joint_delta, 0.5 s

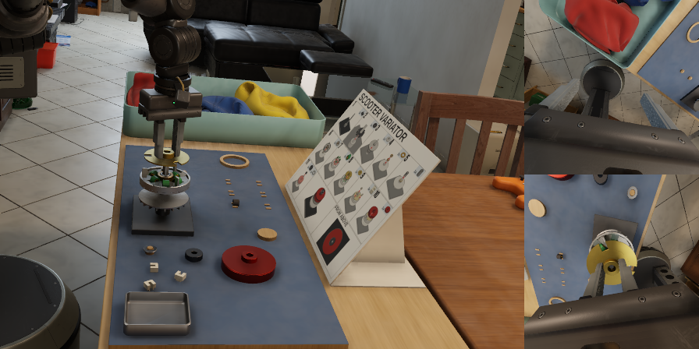R joints 12 123 -23 125 -64 21 28, 286 -564 163, 1 0 -100, -100 -3 -1, 26. L joints 150 -3 -113 103 -47 53 -156, 386 -28 324, 0 0 -100, 0 -100 0, 110. Torso joints 597. Base. Camera -190 -1580 623, 52 75 -40, 85 -52 13

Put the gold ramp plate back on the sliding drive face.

R497490494503503486502496 L500500500501500500500500 B500500500
